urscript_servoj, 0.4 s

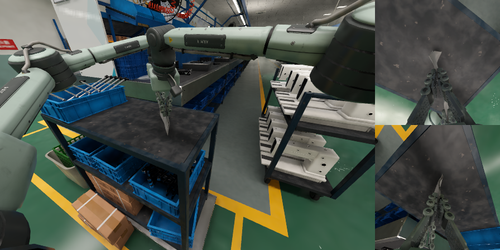R joints 112 -20 -90 59 -80 78 -143, 517 307 973, 25 23 -94, -69 72 0, 3. L joints 112 52 -99 68 -81 103 60, 618 403 970, 0 0 -100, 69 -72 0, 3. Torso joints 292. Camera 150 38 1176, 78 37 -51, 43 -90 0
servoj([1.9610, -0.3411, -1.5781, 1.0354, -1.3911, 1.3615, -2.4996]) # right
rq_move(249) # right
servoj([1.9561, 0.9000, -1.7227, 1.1819, -1.4073, 1.8000, 1.0454]) # left
rq_move(249) # left
set_torso([0.292])

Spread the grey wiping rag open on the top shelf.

servoj([2.0166, -0.3287, -1.5465, 1.2146, -1.3852, 1.3663, -2.3259]) # right
rq_move(245) # right
servoj([2.0188, 1.0753, -1.7165, 1.4498, -1.3884, 1.8452, 1.1470]) # left
rq_move(243) # left
